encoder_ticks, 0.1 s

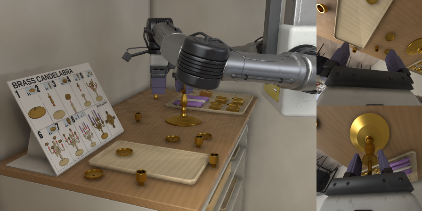R joints 74 60 -69 132 89 -100 22, 383 -252 998, 0 0 -100, 75 -66 0, 43. L joints 98 37 -83 111 100 -98 75, 466 130 1092, 0 0 -100, 0 -100 0, 94. Torso joints 305. Base. Camera 403 1200 1321, 6 -96 -26, -100 -6 1
2884,2730,1264,3552,3056,906,2297,43,3166,2465,1100,3309,3190,929,2905,94,305,0,0,2048

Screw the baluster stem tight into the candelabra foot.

2904,2732,1245,3552,3062,914,1945,43,3167,2464,1101,3308,3192,927,2905,94,303,0,0,2048
